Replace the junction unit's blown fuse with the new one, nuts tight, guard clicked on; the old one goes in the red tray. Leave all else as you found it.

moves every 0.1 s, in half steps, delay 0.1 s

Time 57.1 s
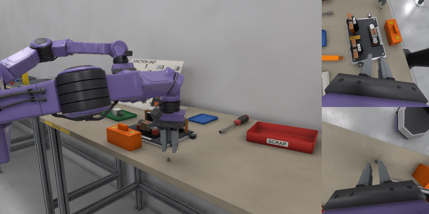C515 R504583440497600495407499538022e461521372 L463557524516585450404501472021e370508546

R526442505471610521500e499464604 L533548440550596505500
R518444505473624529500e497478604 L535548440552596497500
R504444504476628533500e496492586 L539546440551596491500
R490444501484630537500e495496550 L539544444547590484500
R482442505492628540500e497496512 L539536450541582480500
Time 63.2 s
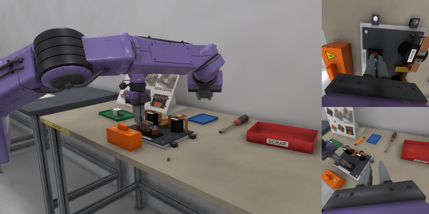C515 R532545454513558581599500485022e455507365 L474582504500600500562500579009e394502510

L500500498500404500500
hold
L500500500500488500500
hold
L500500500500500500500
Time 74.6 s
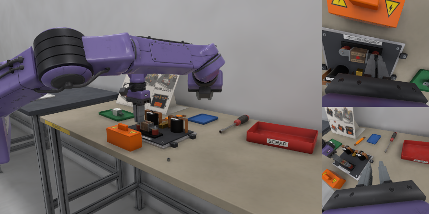C515 R532545454513558581599500485022e455507365 L474581504500600500427500568009e393511521

L500500500500406500500
L500500500500370500500e500492492
L500500500500360500500
L500500498500356500500
L500500498500356500500
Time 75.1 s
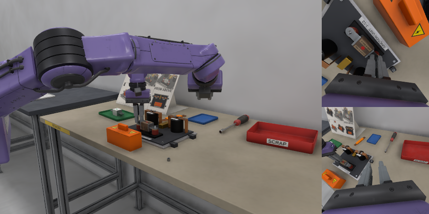C515 R532545454513558581599500485022e455507365 L474581504500600500401500488009e394509520

L500500498500356500500
L500500500500358500500e501490490
L500500500500358500500
L500500500500356500500
L500500500502356500500
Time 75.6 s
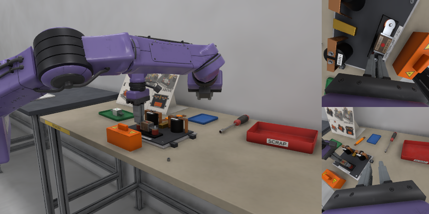C515 R532545454513557581599500485022e455507365 L474581504500600500465499406009e394508519

L502500500502356500500
L502500500502358500500e501490486
L502500500500356500500
L502500500500356500500
L502500500500356500500
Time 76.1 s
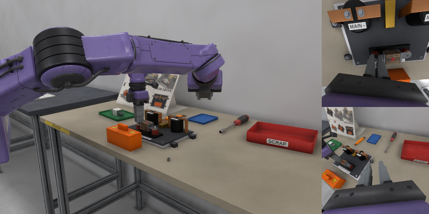C515 R532545454513557581599500485022e455507365 L474581503500600499567500426009e394506516

L500500500502358500500e499486482
L500500500502358500500
L500500502502356500500
L500500502500356500500
L500500502500356500500e501490478
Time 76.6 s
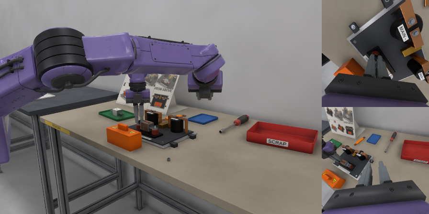C515 R532545454513557581599500485022e455507365 L474581503500600500597500525009e394503513

L500500500500356500500
L500500500500356500500
L500500500500364500500
L500500500500406500500
L500500500500452500500
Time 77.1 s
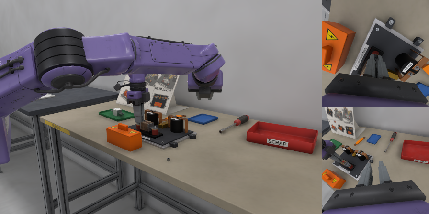C515 R532545454513558581599500485022e455507365 L474581504500600500526500596009e394501509

hold
hold
hold
L498500500500500500510
L498500500500500500508
hold
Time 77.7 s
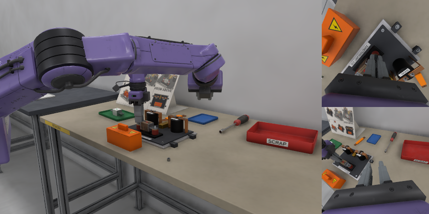C515 R532545454513558581599500485022e455507365 L474581503500600500524500597017e394501509

hold
L500500500500526500500
L500500500500572500500
L500500500500616500500e501508514
L500500502500638500500
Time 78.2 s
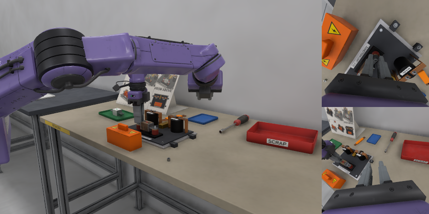C515 R532545454513558581599500485022e455507365 L474581503500600500555500583017e394502510

L500500500500644500500
L500500500500644500500
L500500500500644500500
L500500500500642500500e501508512
L500498502500642500500
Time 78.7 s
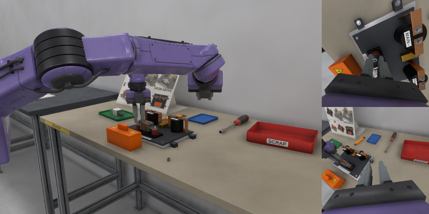C515 R532545454513558581599500485022e455507365 L474581504500600500600500500017e394505514

L498500498500644500500
L498500498500644500500
L500500500500644500500
L500500502500644500500
L500500500500644500500
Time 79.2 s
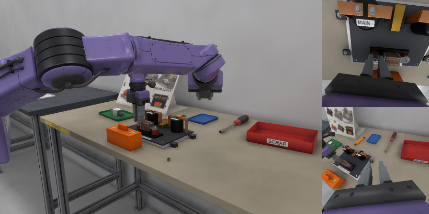C515 R532545454513558581599500485022e455507365 L474581504499600500537500407017e394507517

L500500500500644500500e498504506
L500500500500642500500
L500500500500642500500
L500500500498644500500
L500500500498644500500
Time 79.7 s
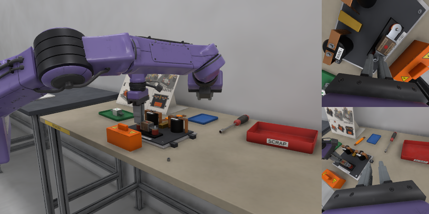C515 R532545454513557581599500485022e455507365 L474581503500600500435500424017e394508519

L500500500500644500500
L500500500500642500500
L498500500500644500500e500502504
L498500500500644500500
L500500500500644500500
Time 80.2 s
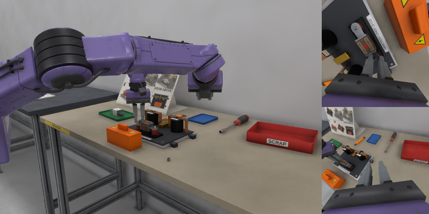C515 R532545454513558581599500485022e455507365 L474581504500600500401500512017e393510521

L500500500500616500500
L500500500500570500500
L500498500500528500500
hold
hold
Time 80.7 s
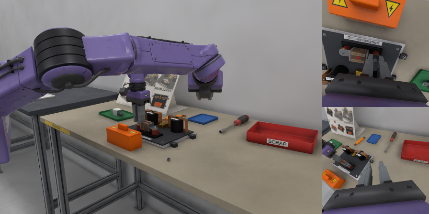C515 R532545454513558581599500485022e455507365 L474581504500600500428500569017e393510522

L500500500
L500500500500500500483
hold
hold
L500500500
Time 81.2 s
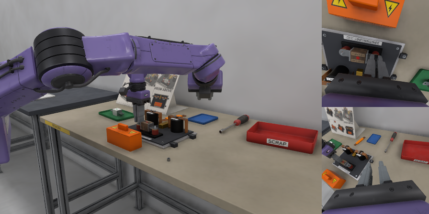C515 R532545454513558581599500485022e455507365 L474581504500600500428500569009e393510522

L500500500500474500500
L500500500500426500500
L500500500500384500500
L500500500500362500500e500492492
L500500500500358500500
L500500500500356500500
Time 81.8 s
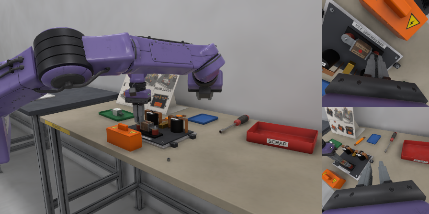C515 R532545454513558581599500485022e455507365 L474581504500600500400500509009e394509520

L500500500500356500500
L500500500500356500500
L500500500500358500500e499490490
L500500500500358500500
L500500500500356500500
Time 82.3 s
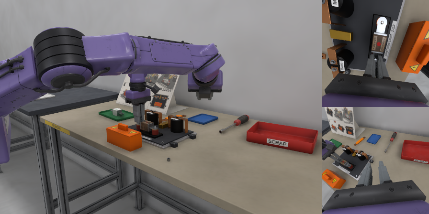C515 R532545454513558581599500485022e455507365 L474581504500600500455500411009e394508519

L500500500502356500500
L500500500502356500500
L500500500500358500500e501488486
L500500500500356500500
L500500500500356500500
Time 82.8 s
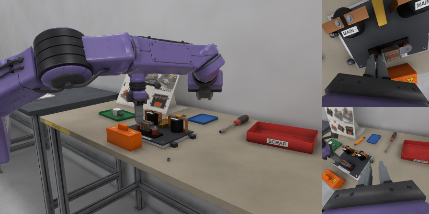C515 R532545454513558581599500485022e455507365 L474581504500600499558500419009e393506517

L500500500500356500500
L500500500500356500500
L500500500500356500500e501488480
L500500500500356502500
L500500500500358502500
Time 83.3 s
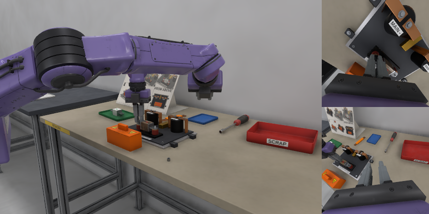C515 R532545454513558581599500485022e455507365 L474581504500600500600500504009e393504513

L500500500500358500500
L500500500500356500500
L500500500500356500500
L500500500500382500500e501490476
L500500500500430500500
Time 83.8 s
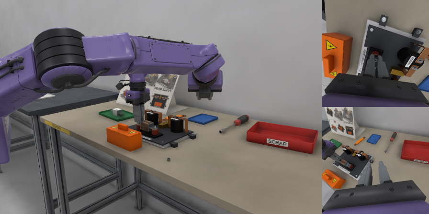C515 R532545454513558581599500485022e455507365 L474581504500600500535500594009e394502509

hold
hold
L500500500500500500500
hold
L500500500500500500510
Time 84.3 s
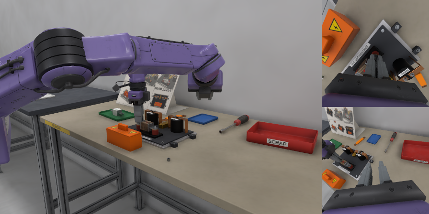C515 R532545454513558581599500485022e455507365 L474581504500600500524500597009e394501508

L500500500500500500508
hold
hold
L500500500500526500500
L500500500500572500500
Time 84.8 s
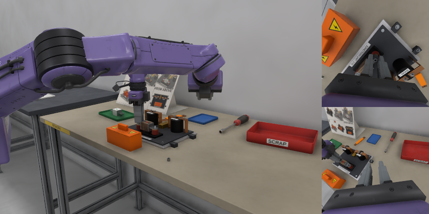C515 R532545454513558581599500485022e455507365 L474581504500600500527500596017e394501508

L500500500500616500500
L500500500500638500500
L500500500500642500500
L500498500500642500500
L498500500500644500500e499506514
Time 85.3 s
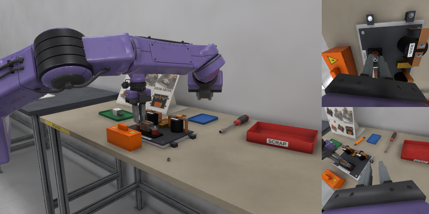C515 R532545454513558581599500485022e455507365 L474581503500600500594500533017e394504513

L498500500500644500500
L498500500500644500500
L500500498500644500500
L500500500500644500500
L500500502500644500500
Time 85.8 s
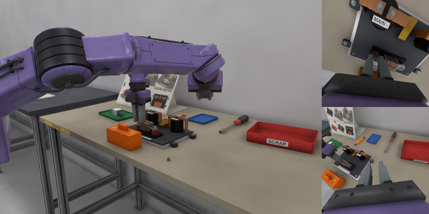C515 R532545454513558581599500485022e455507365 L474581503500600500573500431017e394506516

L500500500500642500500
L500500500500642500500e500506508
L500498500500642500500
L500500498498644500500
L500500500498644500500
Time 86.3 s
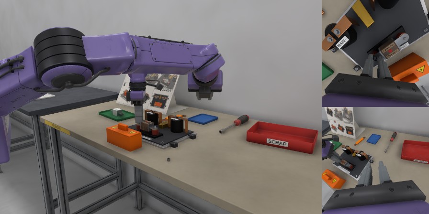C515 R532545454513558581599500485022e455507365 L474581503500600500473500404017e394508519

L500502500498644500500
L500500502500644500500
L500500500500644500500e496502502
L500498500500644500500
L500500500500644500500
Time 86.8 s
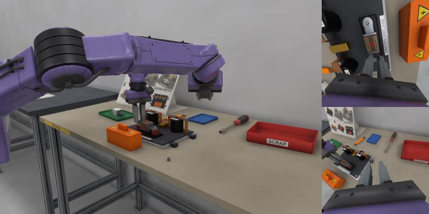C515 R532545454513558581599500485022e455507365 L474581504500600500402500480017e394509520

L500500500500642500500
L498500498500644500500
L498500498500618500500
L500500500500572500500
hold
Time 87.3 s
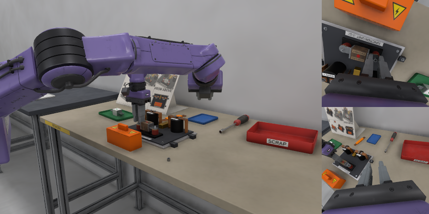C515 R532545454513557581599500485022e455507365 L474581503500600500426500568017e393511522

hold
hold
hold
L498498500500500500483
hold
hold
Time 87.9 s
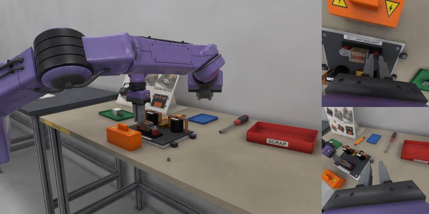C515 R532545454513558581599500485022e455507365 L474581504500600500428500569009e393511522

hold
L500498500500474500500
L500498500500426500500
L500498500500384500500e500492492
L500498500500362500500
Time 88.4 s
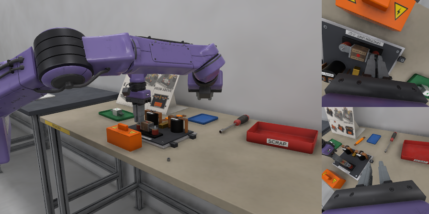C515 R532545454513558581599500485022e455507365 L474581504500600500405500531009e393510521

L500498500500358500500
L500498500500356500500
L500498500500356500500
L500498500500356500500e501490490
L500498500500358500500
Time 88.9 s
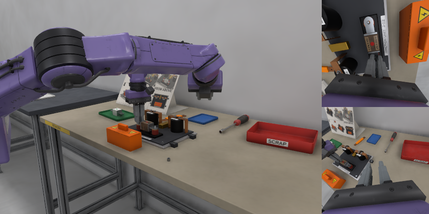C515 R532545454513558581599500485022e455507365 L474581504500600500422499438009e394509520

L500498500502358500500
L500498500502356500500
L500498500502356500500
L500498500500356500500e501488488
L500498500500356500500
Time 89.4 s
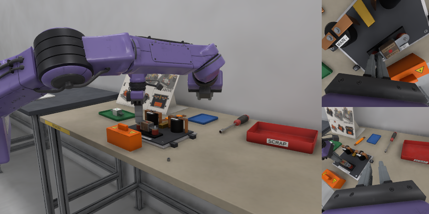C515 R532545454513558581599500485022e455507365 L474581504500600500519500402009e394507518

L500498500500356500500
L500498500502356500500
L500498500502358500500
L500498500502358500500e501488482
L500498500500356500500
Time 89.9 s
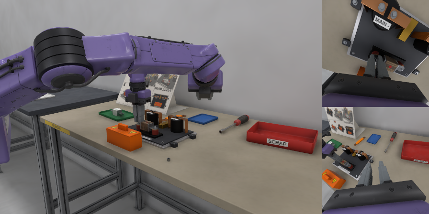C515 R532545454513558581599500485022e455507365 L474581503500600500596500471009e393505515

L500498500500356500500
L500498500500356500500
L500498500500358500500e501488476
L500498500500356500500
L500498500500356500500
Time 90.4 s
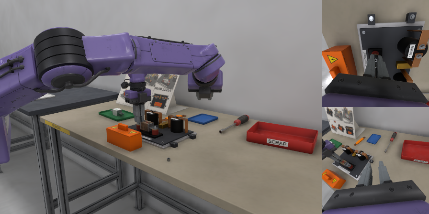C515 R532545454513558581599500485022e455507365 L474581504500600500570500572009e394502511

L500498500500382500500
L500498500500430500500
L500498500500472500500
hold
hold
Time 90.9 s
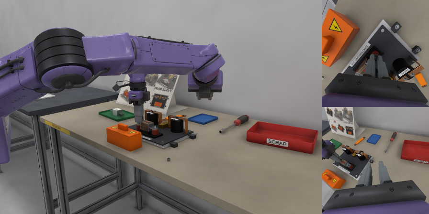C515 R532545454513558581599500485022e455507365 L474581504500600500523500597009e394501509

hold
L500498500500500500510
L500498500500500500508
hold
hold
L498502500500526500500
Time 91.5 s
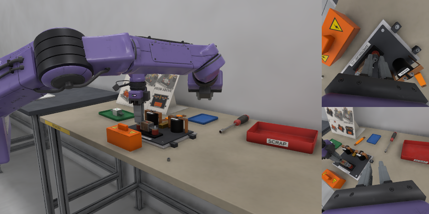C515 R532545454513558581599500485022e455507365 L474581504500600500523500597019e394501509

L498502500500574500500
L498500500500616500500
L500500500500638500500
L500500502500642500500e501508514
L500500500500644500500
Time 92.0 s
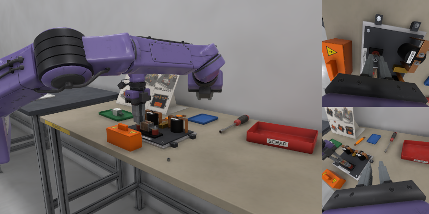C515 R532545454513558581599500485022e455507365 L474581504500600500585500553017e394503513

L500500500500644500500
L500498500500644500500
L500500502500644500500
L500500498500644500500
L500500498500644500500
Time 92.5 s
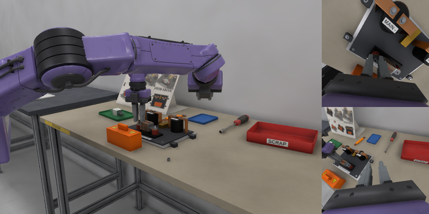C515 R532545454513558581599500485022e455507365 L474581504500600500586500448017e394506516

L500498500500642500500e500506508
L498500500500642500500
L500500500500644500500
L500500500498644500500
L500500500498644500500
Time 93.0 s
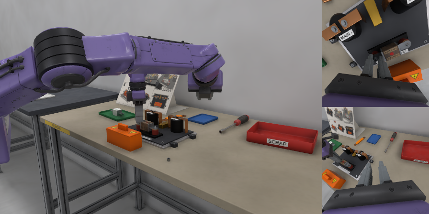C515 R532545454513558581599500485022e455507365 L474581504500600500494500400017e394507518

L500500500500642500500
L500500500500644500500e500504504
L500500500500644500500
L500498500500644500500
L500500500500644500500
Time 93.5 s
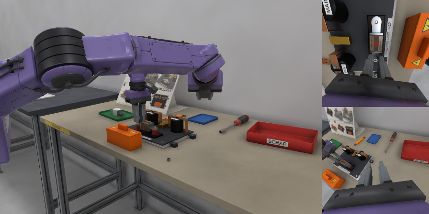C515 R532545454513558581599500485022e455507365 L474581503500600500409500459017e394509520

L500500500500642500500
L498502502500642500500
L498500498500644500500
L500500498500618500500
L500498500500572500500
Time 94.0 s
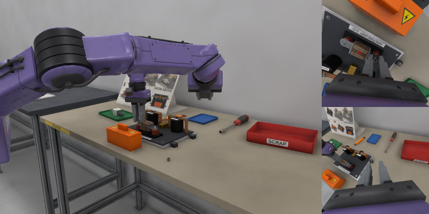C515 R532545454513558581599500485022e455507365 L474581503501600500420500560017e393511522

hold
hold
L500500500
hold
L500500498500500502483
L500500500
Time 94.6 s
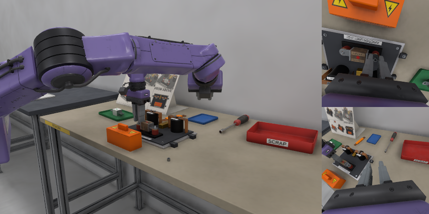C515 R532545454513558581599500485022e455507365 L474581504500600500428500569012e393511522

hold
hold
L500500500500474500500e498492494
L500500500500430500500
L500500500500388500500
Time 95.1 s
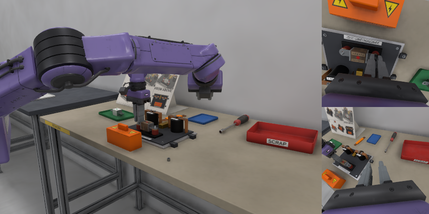C515 R532545454513558581599500485022e455507365 L474581504500600500419500558009e394510521

L500500500500366500500
L500500500500362498500
L500500500500360500500
L500500500500360500500
L500500500500360500500e501490488
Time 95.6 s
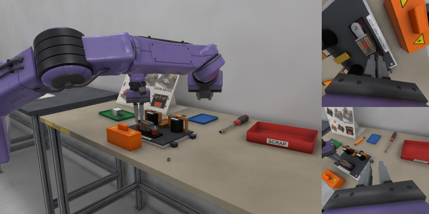C515 R532545454513558581599500485022e455507365 L474581504500600500405500469009e393509521

L500500500502360500500
L500500500502360500500
L500500500500360500500
L500500500500362500500
L500500500500362500500
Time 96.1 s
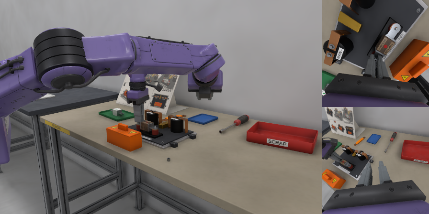C515 R532545454513558581599500485022e455507365 L474581504500600500480500402009e393508519

L500500500500360500500e501488486
L500500500502360500500
L500500500502360500500
L500500500500360500500
L500500500500362500500
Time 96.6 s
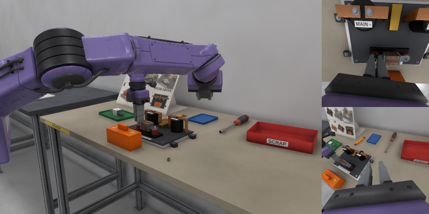C515 R532545454513558581599500485022e455507365 L474581504500600500576500435009e393505516

L500500500500362500500
L500500500500360500500
L500500500500360500500e501488480
L500500500500360500500
L500500500500362500500
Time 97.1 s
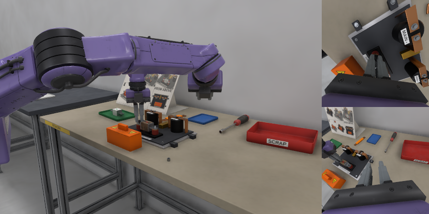C515 R532545454513558581599500485022e455507365 L474581504500600500594500534009e393503513

L500500500500360500500
L500498500500360500500
L500496500500360500500
L500494500500386500500e501488478
L500494500500432500500
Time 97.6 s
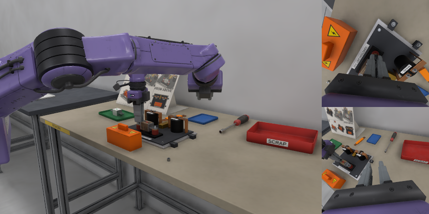C515 R532545454513558581599500485022e455507365 L474580504500600500508500600009e394501509

L500496500500472500500
hold
hold
hold
R490504507500496500540 L498492500
